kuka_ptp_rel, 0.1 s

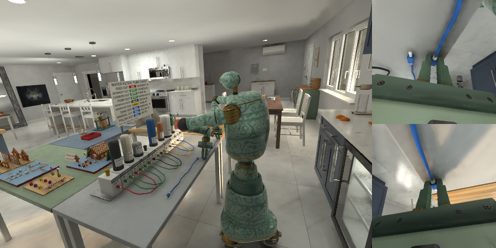R joints 102 37 -140 132 -148 101 -19, 300 -295 17, 0 -51 -86, 100 -1 0, 13. L joints 90 13 -121 119 -142 115 -17, 299 143 17, 0 50 -87, -100 -1 0, 13. Torso joints 306. Base. Camera -146 1317 654, 43 -86 -27, -90 -42 -8

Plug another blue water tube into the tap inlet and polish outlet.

R: PTP_REL {A1 0.53, A2 -0.05, A3 -0.07, A4 0.46, A5 0.07, A6 0.14, A7 -0.32}
R: GRIP(0.0)
L: PTP_REL {A1 0.46, A2 -0.04, A3 0.04, A4 0.46, A5 0.16, A6 0.12, A7 -0.25}
L: GRIP(0.0)
